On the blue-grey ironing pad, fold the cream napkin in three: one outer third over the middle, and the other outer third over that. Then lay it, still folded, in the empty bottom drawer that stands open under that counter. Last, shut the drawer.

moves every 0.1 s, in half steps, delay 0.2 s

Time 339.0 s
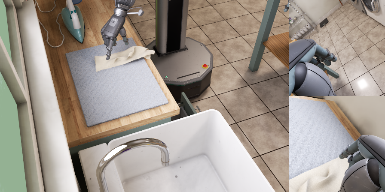C547 R462737546502600497439499421083t518487647i518624648m507552589r488548578l474547571e437702644 L676718578500600500466500594114t518513647i525376648m505376649r485375645l467377622e659706676

R523548510
R508544505
R496528500
R486514497
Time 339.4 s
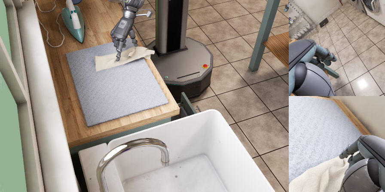C547 R471744549505600496439500421083t518487647i518624648m507552589r488548578l474547571e445710648 L676718578500600500466500594114t518513647i525376648m505376649r485375645l467377622e659706676

R473502494
R465498491
R461498489
R459498487t499500500
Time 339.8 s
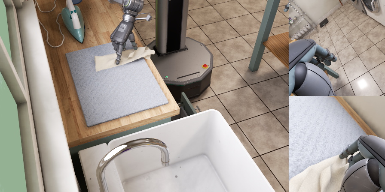C547 R470748549505600496439500421083t518487647i518624648m507552589r488548578l474547571e445710649 L676718578500600500466500594114t518513647i525376648m505376649r485375645l467377622e659706676

R457498487
R457498487
R455496485
R457496487
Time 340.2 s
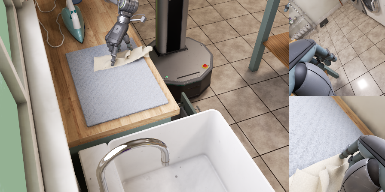C547 R464748547506600496439500421084t518486647i518624648m507552589r488548578l474547571e441707648 L676718578500600500466500594114t518513647i525376648m505376649r485375645l467377622e659706676

R459496487
R465498491t500502500
R475496494
R486496497
